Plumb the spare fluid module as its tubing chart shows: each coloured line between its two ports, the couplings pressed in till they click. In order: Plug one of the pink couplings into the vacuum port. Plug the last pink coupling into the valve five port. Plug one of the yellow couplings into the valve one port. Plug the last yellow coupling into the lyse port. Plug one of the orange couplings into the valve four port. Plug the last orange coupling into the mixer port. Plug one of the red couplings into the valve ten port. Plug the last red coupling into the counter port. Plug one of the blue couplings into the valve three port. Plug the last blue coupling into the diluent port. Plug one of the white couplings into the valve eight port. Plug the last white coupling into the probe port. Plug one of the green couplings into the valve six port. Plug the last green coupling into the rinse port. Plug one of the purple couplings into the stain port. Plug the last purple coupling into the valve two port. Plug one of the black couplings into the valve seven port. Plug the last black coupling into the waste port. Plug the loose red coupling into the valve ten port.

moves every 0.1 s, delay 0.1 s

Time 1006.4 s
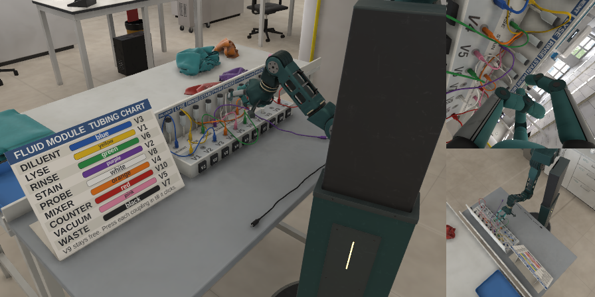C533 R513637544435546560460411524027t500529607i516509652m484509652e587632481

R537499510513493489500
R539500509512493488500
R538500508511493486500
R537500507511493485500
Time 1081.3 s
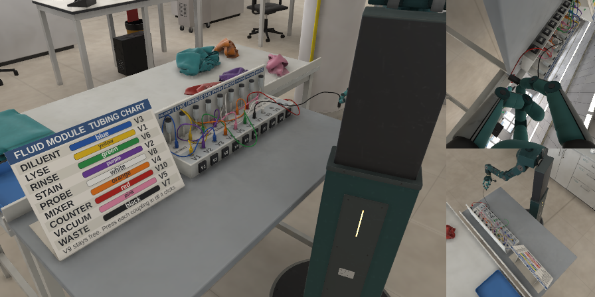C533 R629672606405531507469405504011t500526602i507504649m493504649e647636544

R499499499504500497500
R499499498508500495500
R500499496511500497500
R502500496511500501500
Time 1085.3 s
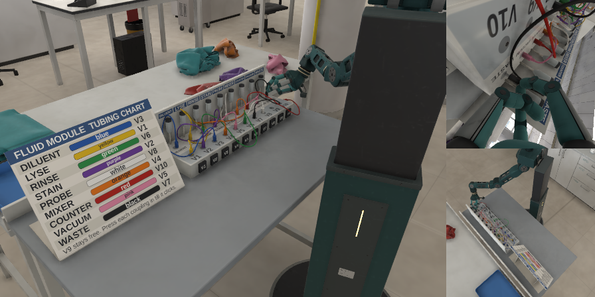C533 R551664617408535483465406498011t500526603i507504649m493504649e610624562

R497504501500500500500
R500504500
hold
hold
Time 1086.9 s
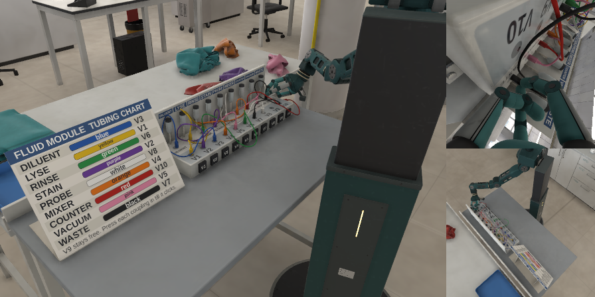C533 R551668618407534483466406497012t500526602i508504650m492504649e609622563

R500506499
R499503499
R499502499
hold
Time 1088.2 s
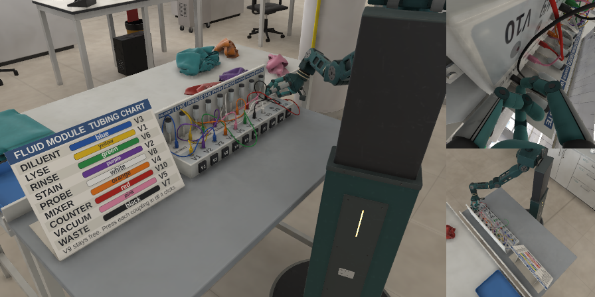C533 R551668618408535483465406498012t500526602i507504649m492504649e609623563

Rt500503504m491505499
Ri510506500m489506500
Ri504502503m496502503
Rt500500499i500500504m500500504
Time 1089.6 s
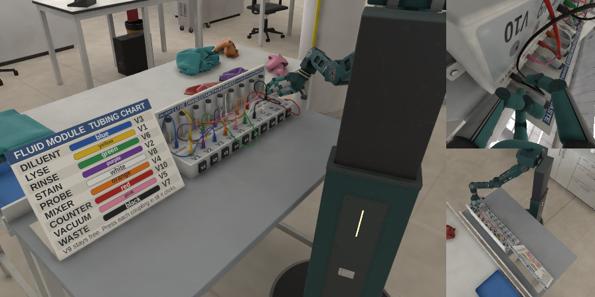C533 R554666618408535483465406498027t500529606i516509652m484509652e610623563

R539471507
R534461508499500501500
R525457508497502501500
R515468510492506502500
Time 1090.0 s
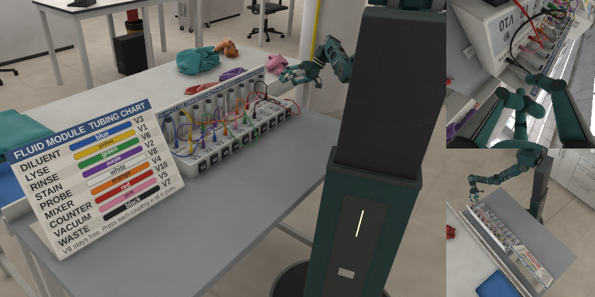C533 R569653621407534484465406499027t500529607i516509652m484509652e617622564

R509483512488509503500
R508494513486511503500
R508498513486513503500
R508500512486513503500
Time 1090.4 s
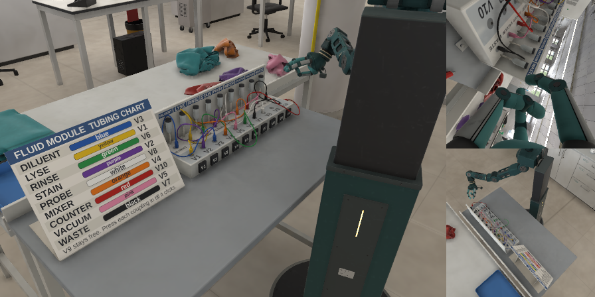C533 R573646627405529492470407520027t500529606i516509652m484509652e621615569

R507501511486513502500
R506502509485512502500
R505503508485512502500
R505503508485512503500
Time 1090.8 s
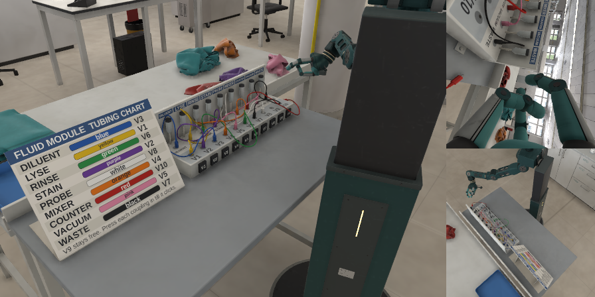C533 R576646631403525504479413544026t500529607i516509652m484509652e624611571

R504504507485513503500
R504504505485512502500
R503505504485512502500
R502505505485512502500
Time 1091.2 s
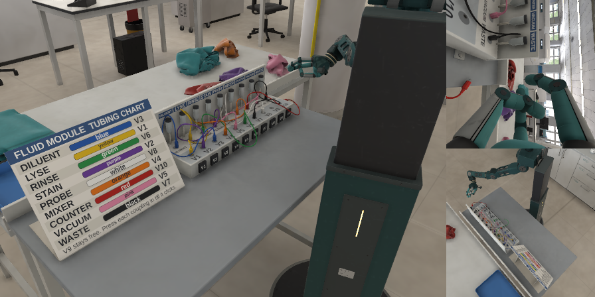C533 R577648634404524516492424565027t500529606i516509652m484509652e626610572

R502506504485511503500
R502506504485511503500
R502506503484511502500
R501506502484511502500
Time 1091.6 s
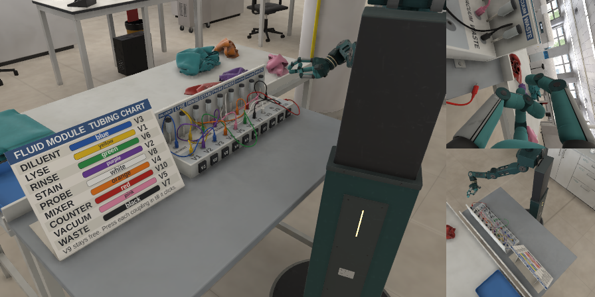C533 R578650637407525527507441580027t500529607i516509652m484509652e627610571

R501506502485511503500
R501507502485511503500
R501506502484511503500
R501506502484511502500
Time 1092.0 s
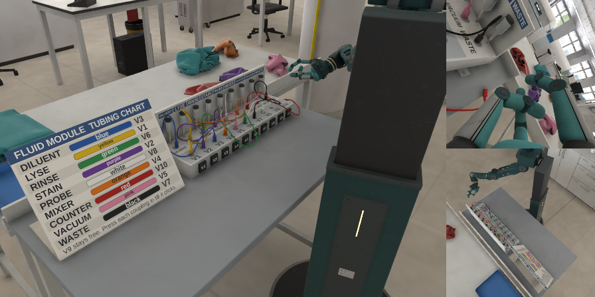C533 R579653638411529535523461589027t500529606i516509652m484509652e628613570

R501506502485510502500
R501504501491506502500
hold
hold
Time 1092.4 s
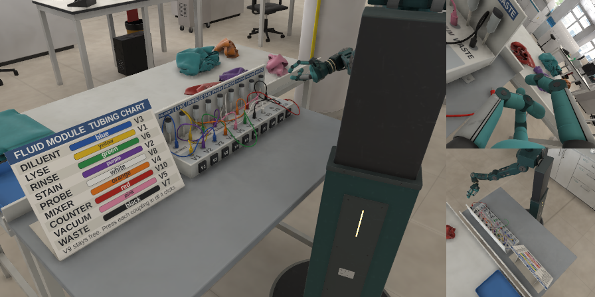C533 R579655639415533540534478591027t500529606i516509652m484509652e628616568

R500499500500500500500
hold
hold
R500503501494505501500
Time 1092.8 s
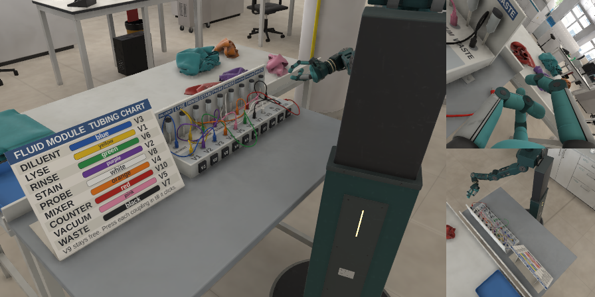C533 R579655639415533540534478591027t500529607i516509652m484509652e628616568

R501506501487509502500
R501507501484511503500
R501506501484511503500
R501506501484511503500
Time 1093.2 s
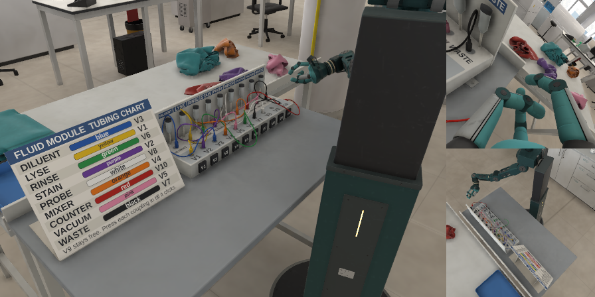C533 R580658639419538544546495589027t500529606i516509652m484509652e628619566

R501506501484510503500
R501506501484510503500
R502506501484511502500
R502506500484511502500
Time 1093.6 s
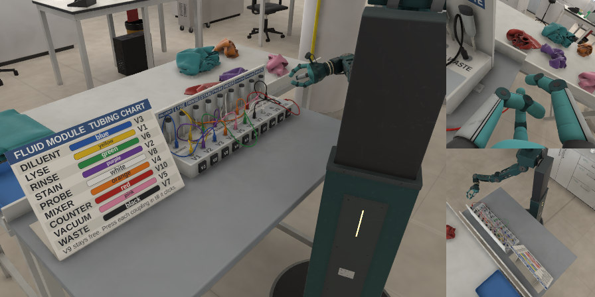C533 R580660640424546546559517579026t500529607i516509652m484509652e628622563

R501505500484510503500
R501506500484510503500
R501506501484511503500
R501506500484511503500
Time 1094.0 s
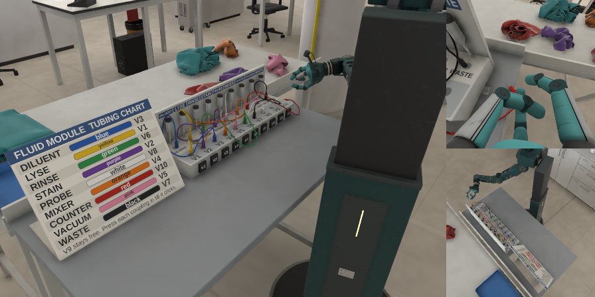C533 R581663640429555545569537563027t500529606i516509652m484509652e627626561

R501505499484511503500
R502505500485511502500
R502505500485510502500
R502505500484510503500
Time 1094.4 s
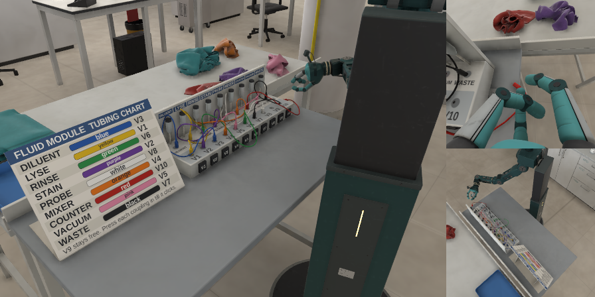C533 R582666640434562542575552540027t500529607i516509652m484509652e627629558

R501505499484511503500
R501506499484511503500
R502506499484511503500
R502505500485511503500
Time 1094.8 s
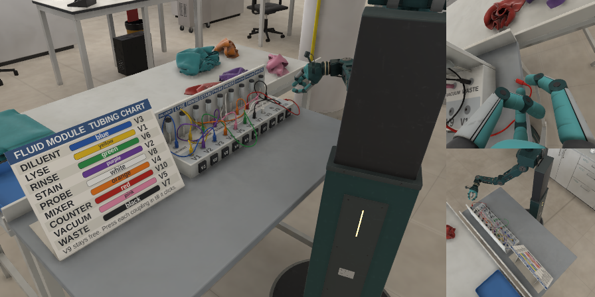C533 R583668639437569537577562515027t500529606i516509652m484509652e626631556

R502505499485511502500
R502506499484511502500
R501507499484510503500
R499510499487509503500
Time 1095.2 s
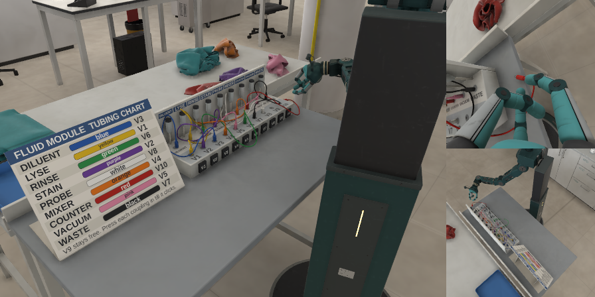C533 R583671639440575529575565487027t500529606i516509652m484509652e626633554

R498513498490507502500
R496515498493505501500
R495513499
R496508499499501500500
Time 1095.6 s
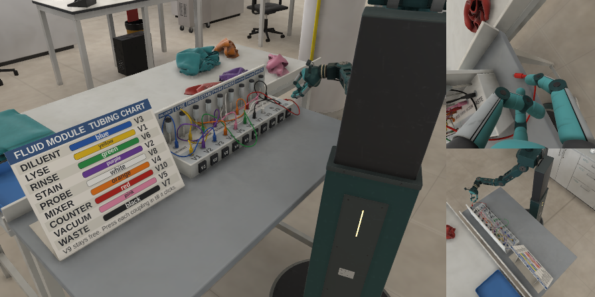C533 R582676638440576524571564472027t500529607i516509652m484509652e625633554

hold
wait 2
Ri501501500m498501500
hold
hold
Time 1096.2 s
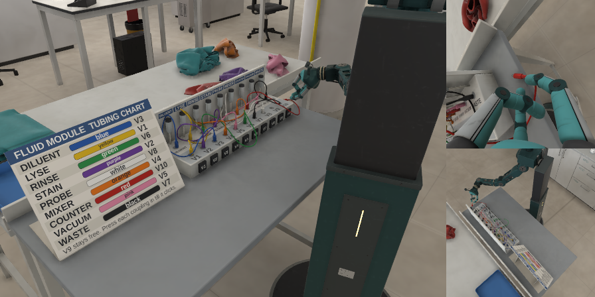C533 R582678638441577524571564471027t500529606i516509652m484509652e624633554

hold
hold
hold
hold
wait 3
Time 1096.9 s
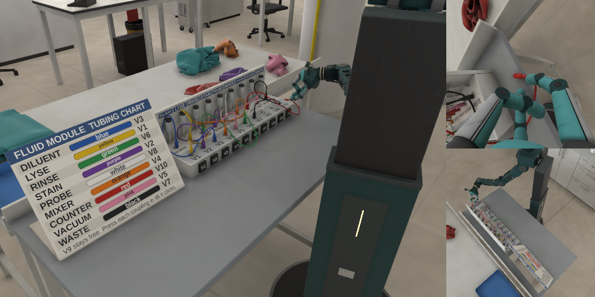C533 R581678638441577524571564471029t500529606i517510652m483510652e624633554

R496503503500499500500
R492506505500498500500
R489506506500498500500
R490507506500498500500
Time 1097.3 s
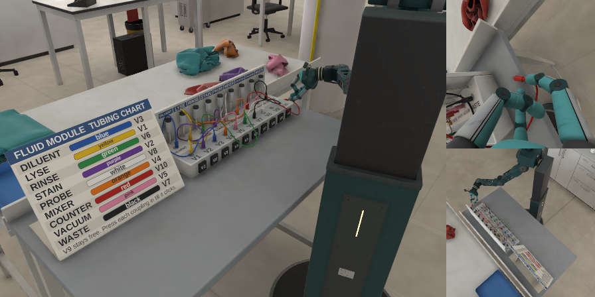C533 R579679639440577523571564473029t500529606i517510652m483510652e624631556

R493508503
R496509500
R498509499
R499507500
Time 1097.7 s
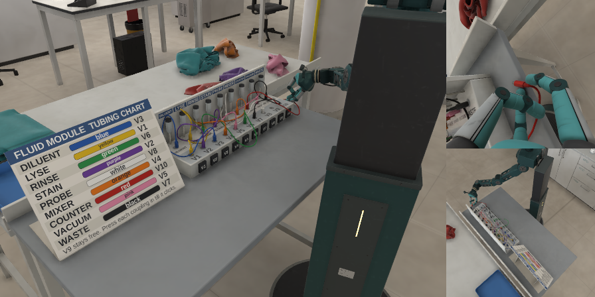C533 R577683640440577522572564474029t500529607i517510652m483510652e622626561

R500505500
Rm498501502
Rm496502504
Rm495503504
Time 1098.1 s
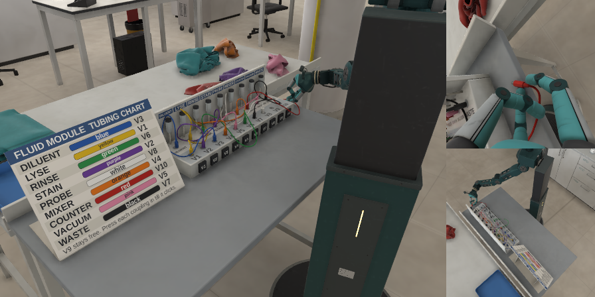C533 R576683640439576523572565474027t500529606i517510652m485509651e622624562

Rm493504505
Ri484491493m497501502
Ri481489489m499501501
Ri482489488
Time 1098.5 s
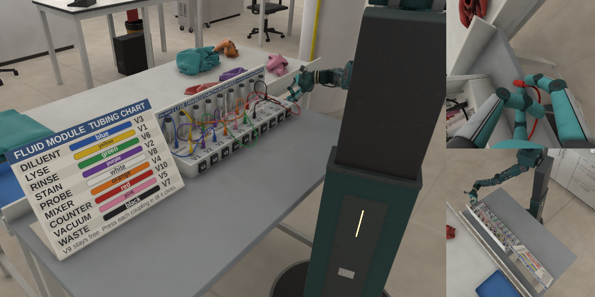C533 R577683640439576523572565474022t500529607i511506650m485509652e622624562

Ri483490487m517490491
Ri484491485m519489489
Ri485492484
Rt500500499i488493484
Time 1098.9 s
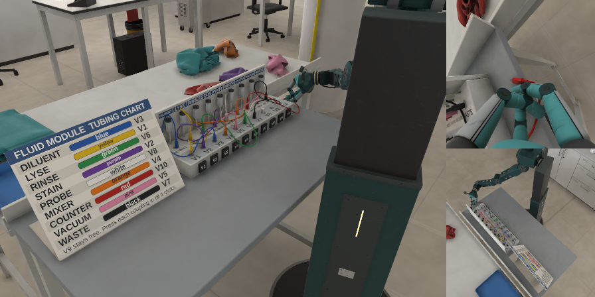C533 R576684640440577522572564474014t500529607i490494633m495503647e622624562

Rt500500498i491495486
Rt500500499i492496486
Ri493496487
Ri493496487
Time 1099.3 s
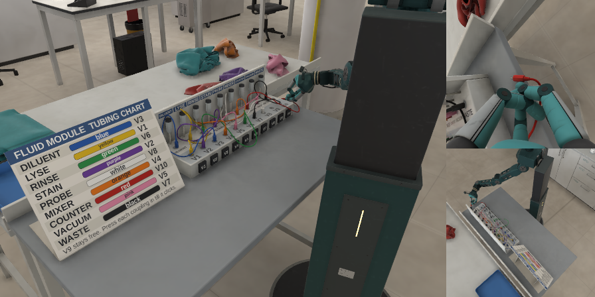C533 R576684640440577523572564474013t500529604i487493626m501500644e622624562

Rt500500502i493496486
Rt500500503i493496486
Ri493496486
R500496500i493496486
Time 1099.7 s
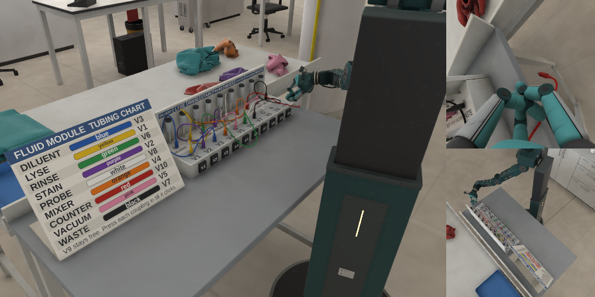C533 R576684640440577523572564474015t500530604i487492622m503499642e622624562

R501486501i493496486
R501477501t500499503
R502471500t500499502
R502475500
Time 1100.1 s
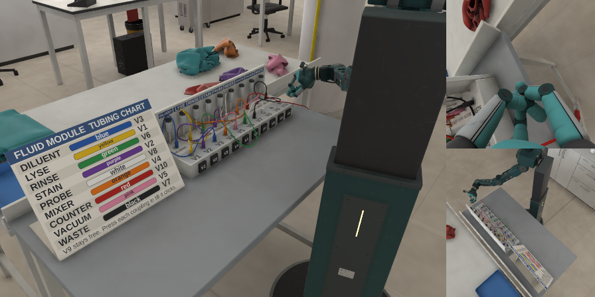C533 R577678640440577523572564474015t500530602i487493622m503498642e622628559

R502486500t500499503i493496485
Rt500499504
hold
Rt500499505i493496485
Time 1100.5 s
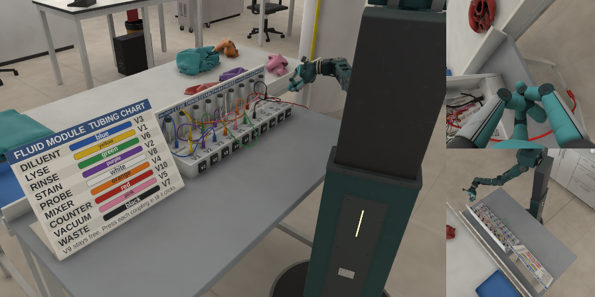C533 R577672640440577523572564474015t500530601i487492620m503498642e623630557

hold
Ri502501509m488507510
Rt500499505i511506515m482510511
Rt500499503i513508515m483510509
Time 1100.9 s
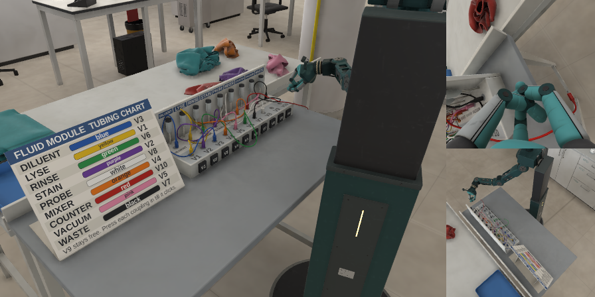C533 R577672640440577523572564474013t500530603i488493625m498501647e623630558

Ri515509514
Ri513508512
Ri510506509
Rt500500501i508505508
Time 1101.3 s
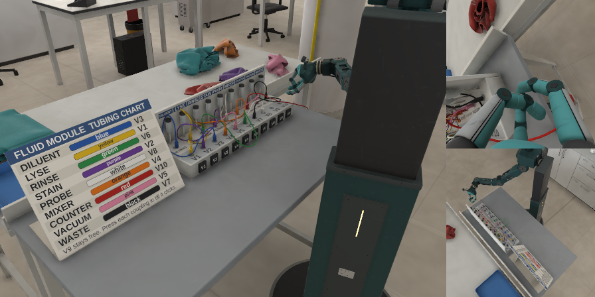C533 R577672640440577523572564474018t500529605i505503642m485509653e623630558

Ri506504506
Rt500500502i506503506
Rt500500501i505503505
hold
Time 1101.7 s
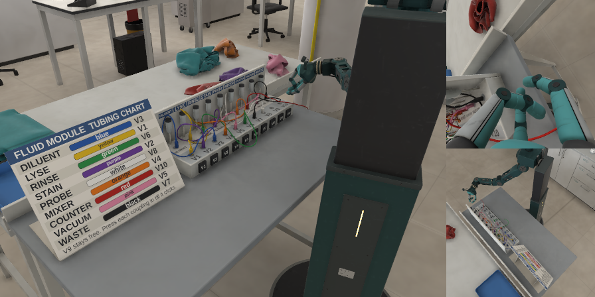C533 R577672640440577523572564474024t500529606i513507650m485509653e623630558

hold
Rt500500499
Rt500500498
hold
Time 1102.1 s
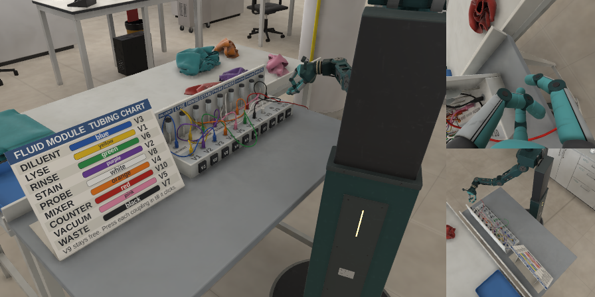C533 R577672640440577523572564474026t500529606i515509652m485509653e623630558

hold
Rt500500501
hold
R501500500499500500500t500500502
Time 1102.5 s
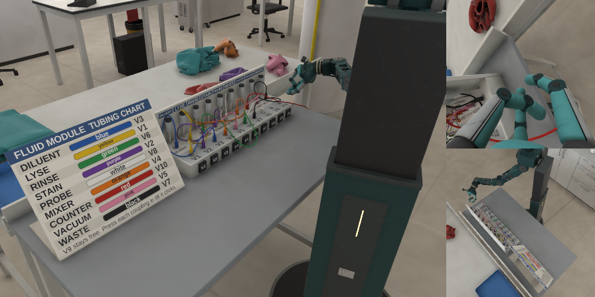C533 R577672640440577523572564474026t500530605i515509652m485509653e623630558

R508498499494503500500
R515496499490507499500
R521496499487509499500
R524496498484510499500
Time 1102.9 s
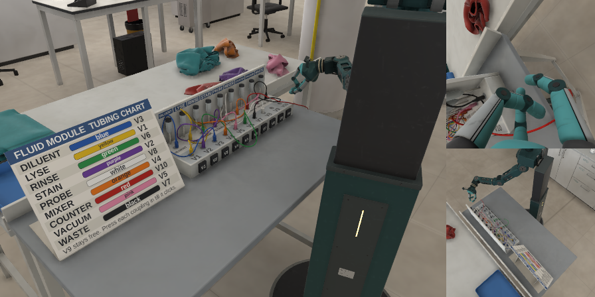C533 R581672640442579519570561463026t500530607i515509652m485509653e624630557

R525495498483511499500
R525495498484511499500
R525497497484511499500
R525498496484511499500
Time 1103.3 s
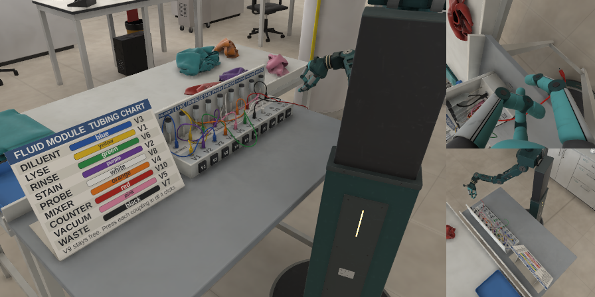C533 R592670639444583508563548439026t500530607i515509652m485509653e627629558

R526499494484511499500
R527500493484511499500
R527500493484510499500
R526501493484510499500
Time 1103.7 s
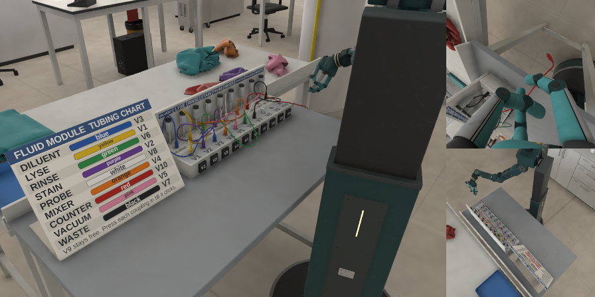C533 R603670636446584497552531420026t500530607i515509652m485509653e632628558

R526501493484510499500
R525501493485510499500
R521500495488508499500
R515501496491506499500
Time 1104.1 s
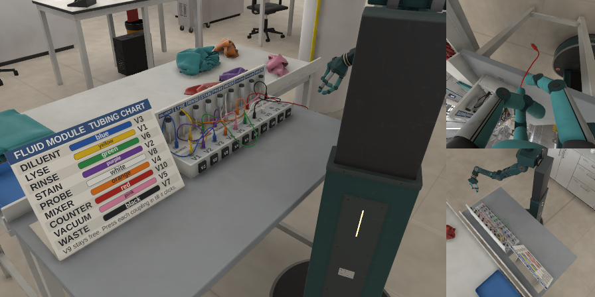C533 R614670633445582487540512409026t500529607i515509652m485509653e636625560

R508500497495503499500
R502500499
R500500500500500500500
hold
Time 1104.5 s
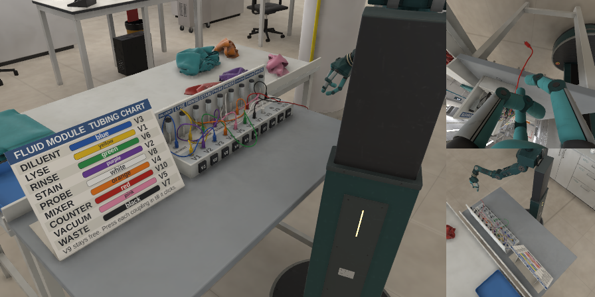C533 R617670632445582483536505407026t500530607i515509652m485509653e638623561

hold
R500503500e500504501
R500510500e500511501
R499518500e500518500
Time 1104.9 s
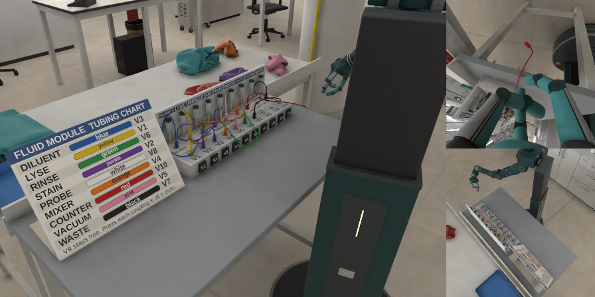C533 R617671632445582483536505407026t500529607i515509652m485509653e638624561

R500524501e500520501
R500526500e500521501
R500523500e500520500
R500521499e500520500
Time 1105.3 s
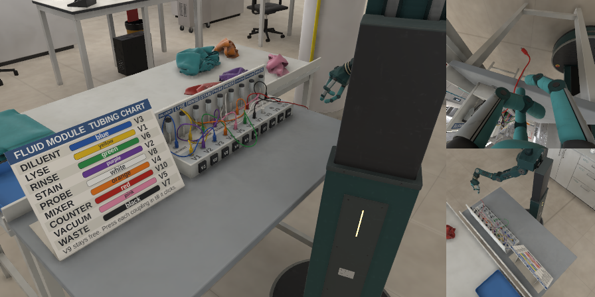C533 R617681632445582483536505407026t500530607i515509652m485509653e638631561

R500519500e500520500
R500521500e500521500
R500520500e500521500
R500520500e500520500
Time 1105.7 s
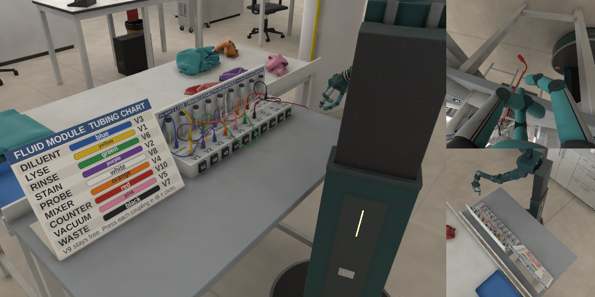C533 R617690632445582483536505407026t500530607i515509652m485509653e638640561

R500519500e500520500
R500518500e500520500
R500513500e500520500
R500507500e500513500
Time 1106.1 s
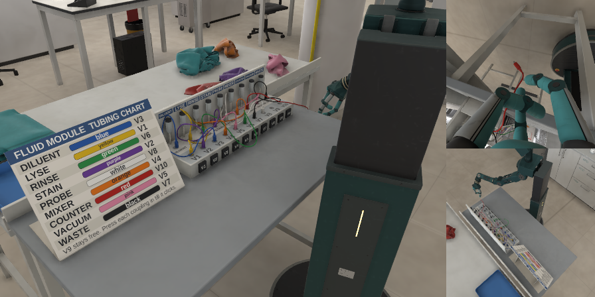C533 R617698632445582483536505407026t500529607i515509652m485509653e638649561

hold
hold
hold
R500500500
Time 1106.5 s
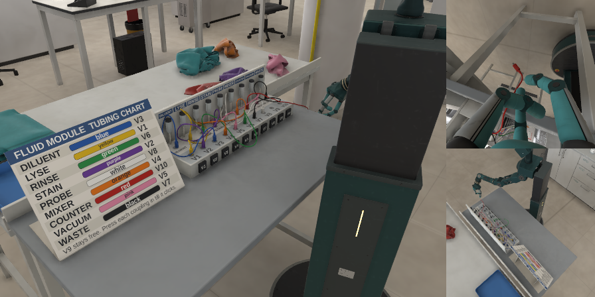C533 R617699632445582483536505407026t500530607i515509652m485509653e638652561

R500500500499500500500
R500502500496503502500
R499504501492507504500
R499507501488510505500
R499507501487512505500
